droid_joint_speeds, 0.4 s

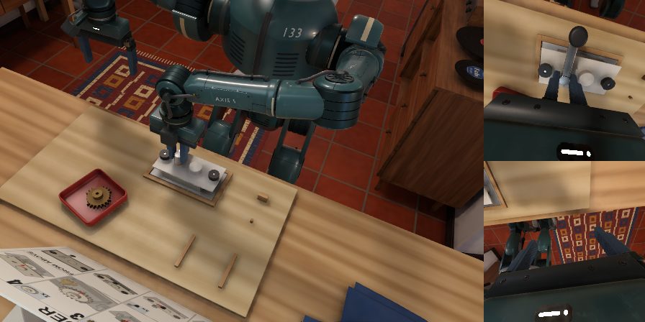R joints 130 83 -102 130 -68 107 44, 293 -330 174, 0 0 -100, 11 -99 0, 110. L joints 106 0 -102 87 107 -79 84, 401 -83 77, 0 0 -100, 0 100 0, 19. Torso joints 359. Base. Camera 875 207 737, -62 -17 -77, -39 91 11

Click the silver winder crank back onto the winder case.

[0.00, 0.00, 0.00, 0.00, 0.00, 0.00, 0.00, 0.00, 0.01, 0.00, 0.01, 0.00, 0.01, -0.01, 0.00, 1.00, 0.000, 0.000, 0.000, 0.000]
